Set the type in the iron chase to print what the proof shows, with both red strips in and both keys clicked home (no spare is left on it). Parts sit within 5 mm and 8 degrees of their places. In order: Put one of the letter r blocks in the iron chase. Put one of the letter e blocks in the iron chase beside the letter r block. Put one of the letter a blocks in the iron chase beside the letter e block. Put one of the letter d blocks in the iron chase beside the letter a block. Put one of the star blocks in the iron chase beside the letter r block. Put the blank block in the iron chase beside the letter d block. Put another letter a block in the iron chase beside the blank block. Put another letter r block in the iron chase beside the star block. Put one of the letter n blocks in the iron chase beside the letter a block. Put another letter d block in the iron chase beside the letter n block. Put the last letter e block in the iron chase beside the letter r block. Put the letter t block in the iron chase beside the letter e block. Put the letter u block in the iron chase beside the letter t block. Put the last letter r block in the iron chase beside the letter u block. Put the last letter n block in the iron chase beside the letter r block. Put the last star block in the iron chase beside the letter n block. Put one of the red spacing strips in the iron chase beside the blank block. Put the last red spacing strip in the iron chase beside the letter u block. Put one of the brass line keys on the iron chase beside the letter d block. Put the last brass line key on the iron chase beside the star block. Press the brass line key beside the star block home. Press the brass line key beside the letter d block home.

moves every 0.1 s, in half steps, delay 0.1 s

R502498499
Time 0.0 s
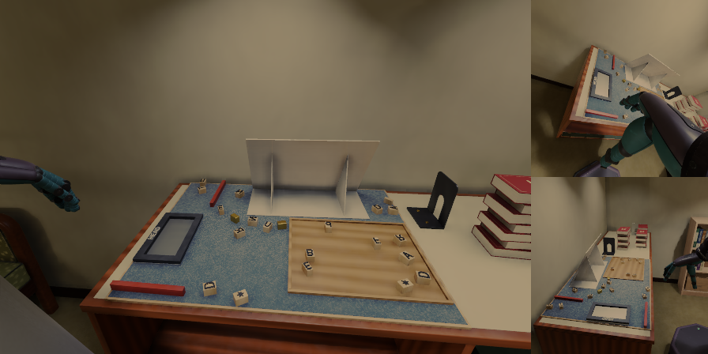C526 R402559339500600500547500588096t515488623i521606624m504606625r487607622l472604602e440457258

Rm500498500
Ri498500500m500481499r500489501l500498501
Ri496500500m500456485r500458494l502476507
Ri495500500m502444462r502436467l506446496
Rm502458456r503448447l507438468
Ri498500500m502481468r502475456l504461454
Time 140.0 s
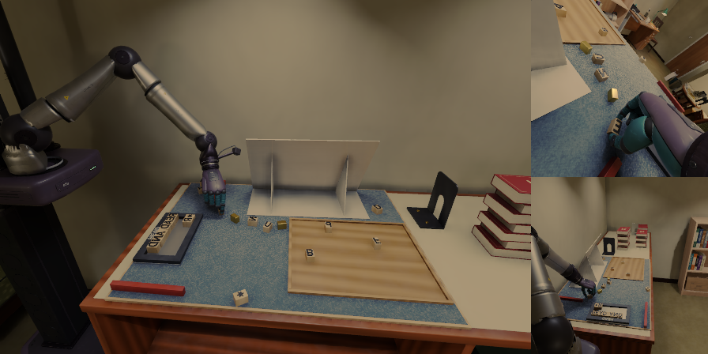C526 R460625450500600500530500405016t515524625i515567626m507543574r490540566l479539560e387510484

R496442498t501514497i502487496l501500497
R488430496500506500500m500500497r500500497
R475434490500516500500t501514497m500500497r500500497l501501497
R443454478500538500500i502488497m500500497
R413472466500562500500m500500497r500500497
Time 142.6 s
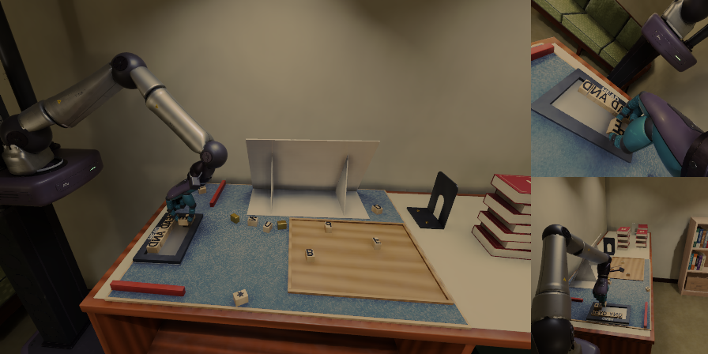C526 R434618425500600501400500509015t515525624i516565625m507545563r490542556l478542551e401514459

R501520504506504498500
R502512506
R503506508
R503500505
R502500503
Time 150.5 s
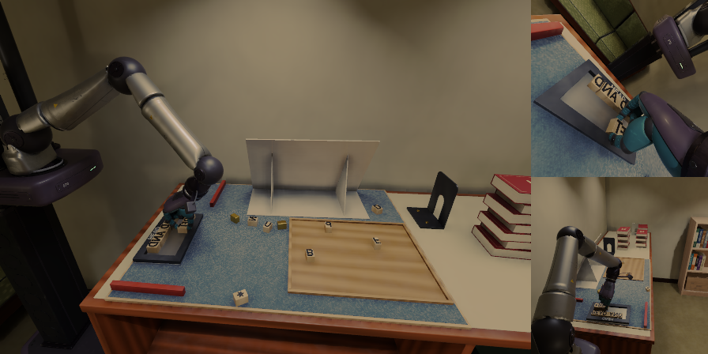C526 R434623421502598522400500509015t515525624i515565625m507545563r490543556l478542551e404516448

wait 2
R498498501t501507499i501493499
R498496501t500499500i500499500
Rt500498500i500502500
R498494501t500496500i500504500
R497482499t500492500i500510500m500500502r500499502l500499501
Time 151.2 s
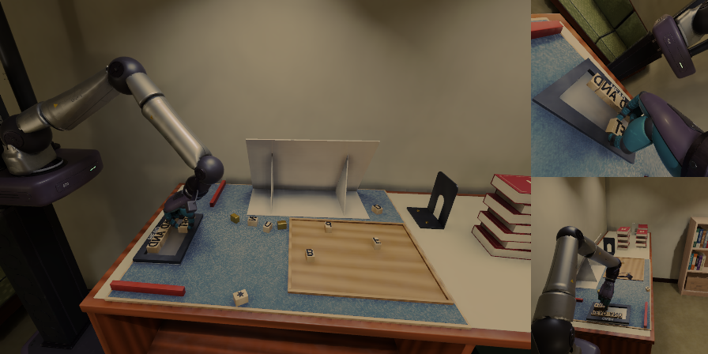C526 R434623421502598522400500509017t516523625i515566626m507545563r490543556l478542551e404516448

R498464497500498500500i500510500m500499507r500497503l501498505
R501450490500486500500t499497500i500506500m499498507r500499505l500499503
R505446485500468500500m499499508r500499503l501498504
R511460473500440500500r500501505l501498503
R518476465500416500500t500501500m500500504r500499505
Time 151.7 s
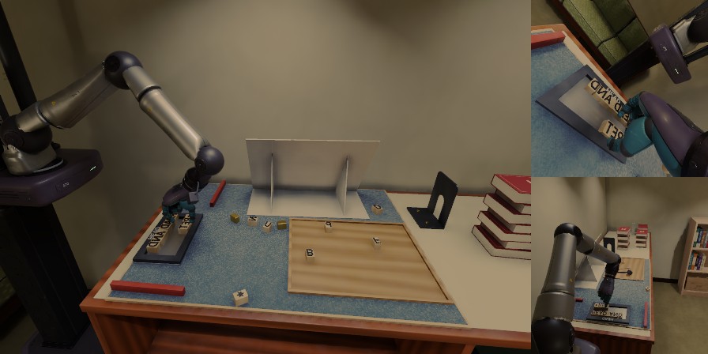C526 R435615420501598522400500501028t515517625i515576626m506543570r490541560l478540555e402512449

R527490461500400500500r500499505l500500502
R534496464497390499500
R541498471497386499500l500500501
R545498478497384499500l500500501
R550498484500384500500
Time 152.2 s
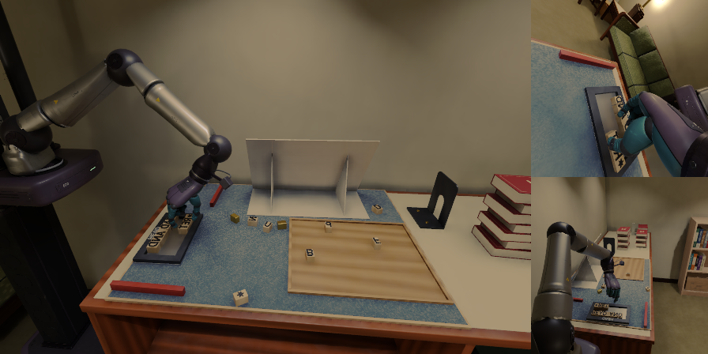C526 R440612413487598517424501435027t515518625i515576626m506543574r490540566l478539558e400511456

R553500489500384500500
R556500494499384498500
R557500499499384498500
R560498504499384498500l501500501
R561500506499384498500
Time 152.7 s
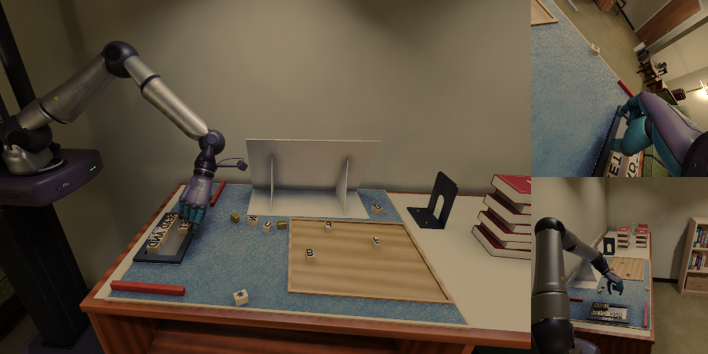C526 R452612410479598501500501400027t515518625i515576626m506543574r490540566l478539559e395506462

R561500510499386498500
R564500513501386497500
R564500518501384497500
R564500518502384499500
R562500522502388499500
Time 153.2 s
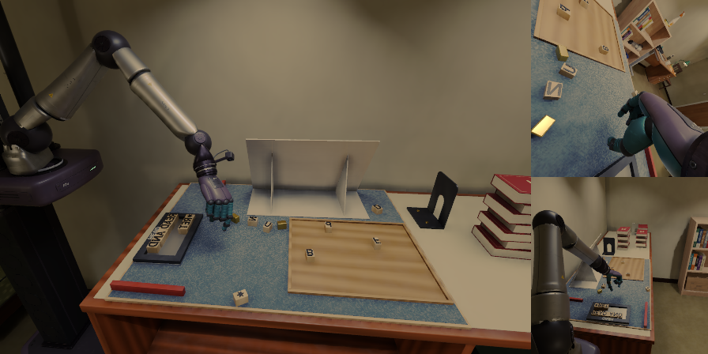C526 R466612412485598484575501434027t515518625i515576626m506543574r490540566l479539560e391499459

R561500520502392499500
R557498522502400496500
R554496520502410496500e491524296
R551494519502416496500e484554289
R554494520503418498500e482588290
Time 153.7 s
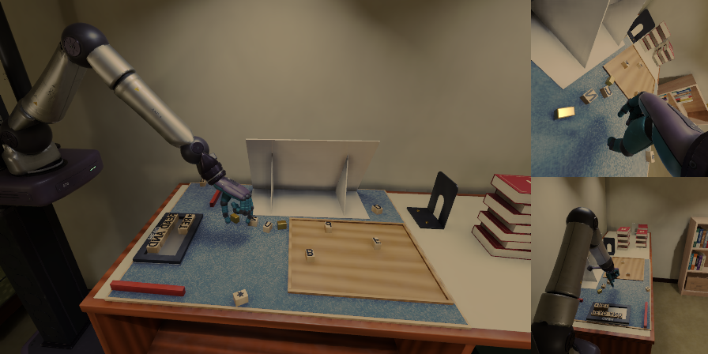C526 R479614416499598478600502507027t515518625i515576626m506543574r490540566l479539560e391498427

R555492519505416497500e485624305
R559490521505410497500e492658334
R564490525505402497500
R563500523505404497500
R551518519506420498500
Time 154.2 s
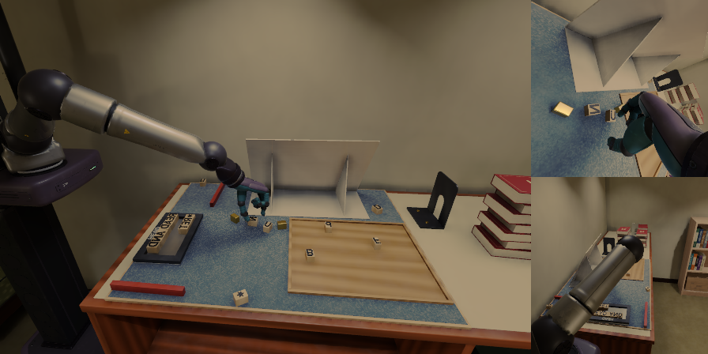C526 R492613422513598482575502566027t515518625i515576626m506543574r490540566l479539560e390524390

R533532514504444499500
R515526509502468499500
hold
hold
hold
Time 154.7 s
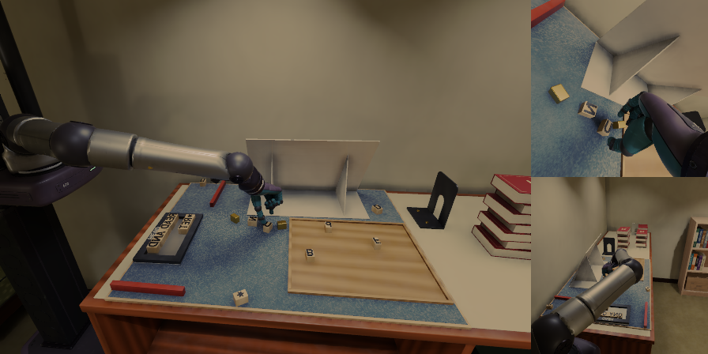C526 R500617425519598491543500590027t515518625i515576626m506543574r490540566l479539560e396546390

R498498501
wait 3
R497498502
hold
hold
R498498501
hold
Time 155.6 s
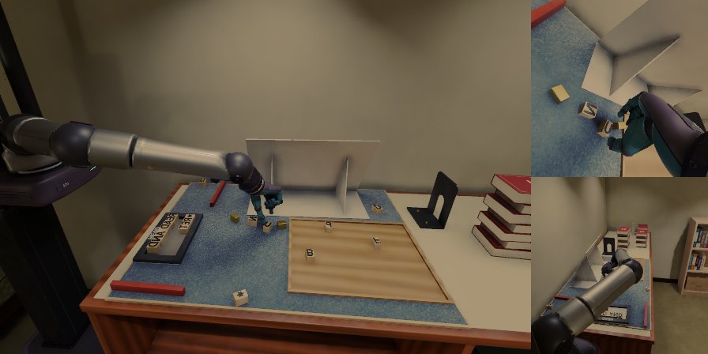C526 R500617426519598491543500590027t515518625i515576626m506543574r490540566l479539560e397545391

hold
R497514499
R499530498
R499542498500502500500
R499540498
R497528499
hold
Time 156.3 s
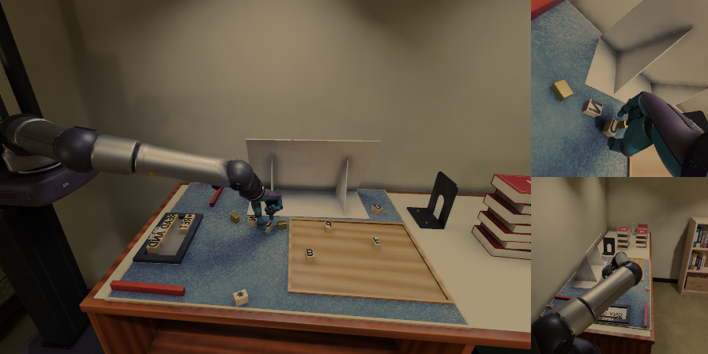C526 R500623425519598491543500590027t515518625i515576626m506543574r490540566l479539560e397549391

hold
hold
R497500499t500506500i500494500
hold
R498500501i500493500
R498500501t500505500i500493500
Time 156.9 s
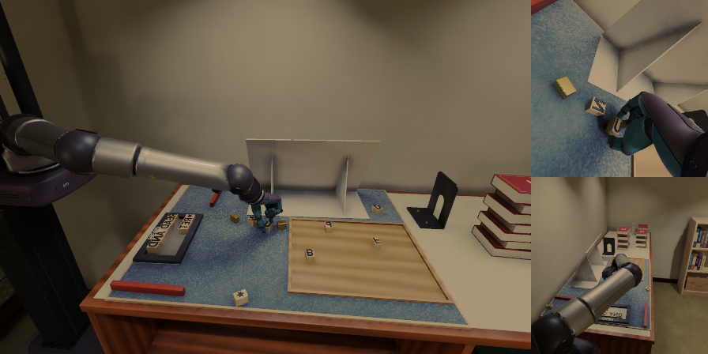C526 R500625425519598491544500590021t515522625i515572626m506543574r490540566l479539560e397550391

Rt500505500i500493500
Rt500505500i500493500
Rt500503499i500495499
R497494499t500508498i501491497m500500498r500500498l500501498
R497470499t501513496i502486495m500500497r500500497l501500497
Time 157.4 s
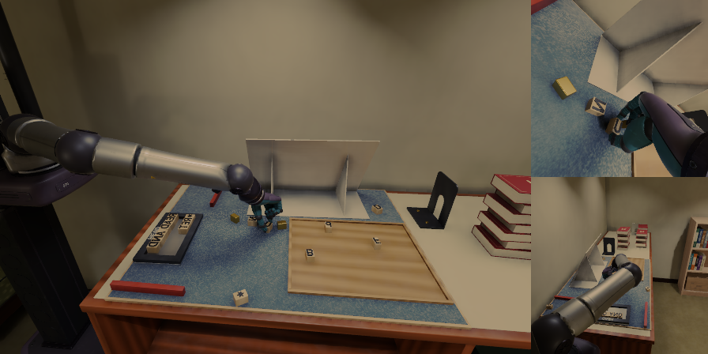C526 R500625425519598491543500590015t515525625i515566626m506543574r490540566l479539560e397550391

R494442499500498500500t501514496m500500497
R484428498500488500500t501515496i502486496m500500497r500500497l501500497
R466432496500474500500m500500497r500500497
R433452489500446500500m500500497l500500497
R399472480501418502500m500500497r500500497l500500498e470512462
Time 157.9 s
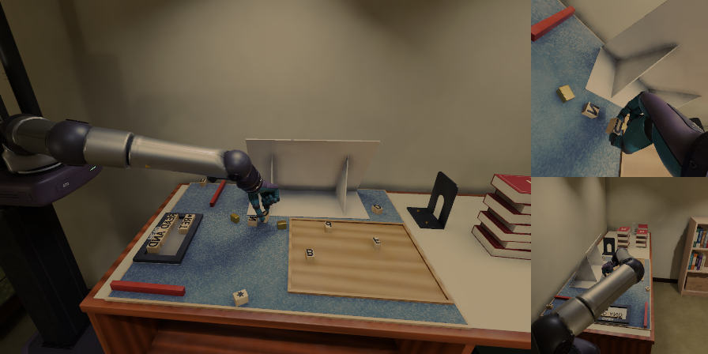C526 R497614425520598492535500594014t515526624i515565625m506544569r490540562l479539555e395544389

R375486477501398502500e473522463
R364494474501388502500m500500497r500501497l500501498
R360498477501384502500
R359500475501382502500m500500497r500501498
R360500477501382502500
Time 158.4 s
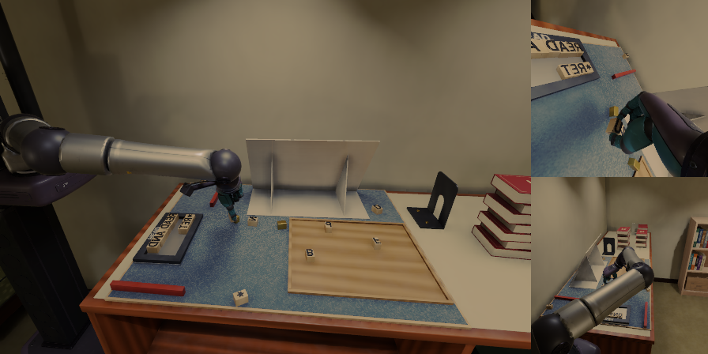C526 R470612421520598508460501592014t515526624i515565625m507544565r490541558l479540552e389545381

R359500475499382503500m500501498r499501499l500501499e482490483
R363500477501384504500
R370504477501388504500
R395520482499410503500r500501499l500501499
R423534488499436503500
